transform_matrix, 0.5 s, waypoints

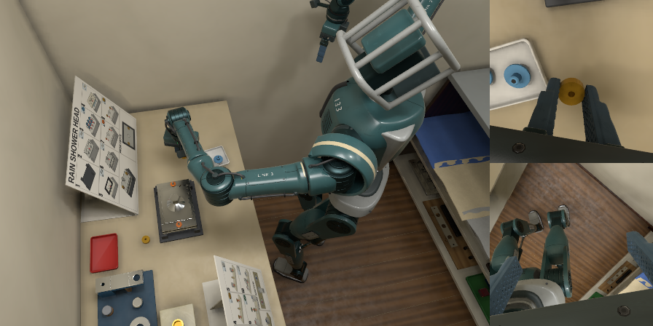R 249 -251 347, 0 0 -100, 0 -100 0, 110. L 550 219 78, 0 0 -100, 94 35 0, 25. Base. Camera 90 779 1195, 19 -48 -85, -89 -46 6
right matrix: 1.000 0.000 0.000 0.249 0.000 -1.000 -0.001 -0.251 0.000 0.001 -1.000 0.347; gripper: 0.110
left matrix: -0.349 0.937 0.005 0.550 0.937 0.349 -0.003 0.219 -0.004 0.004 -1.000 0.078; gripper: 0.025
base: 0.000 0.000 0.000

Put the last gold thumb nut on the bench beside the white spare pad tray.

right matrix: 1.000 0.000 0.000 0.249 0.000 -1.000 0.000 -0.251 0.000 0.000 -1.000 0.347
left matrix: -0.021 1.000 0.005 0.573 1.000 0.021 -0.008 0.119 -0.009 0.005 -1.000 0.034; gripper: 0.017
